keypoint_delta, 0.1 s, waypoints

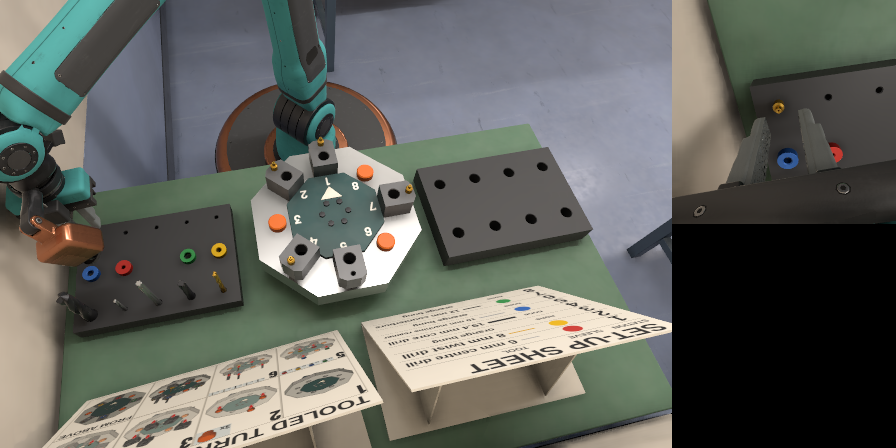R -424 692 363, 1 100 0, 96 -1 29, 28. Camera 777, 2 88 47, 100 -3 0

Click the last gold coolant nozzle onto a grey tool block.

R494509501498499501498500501
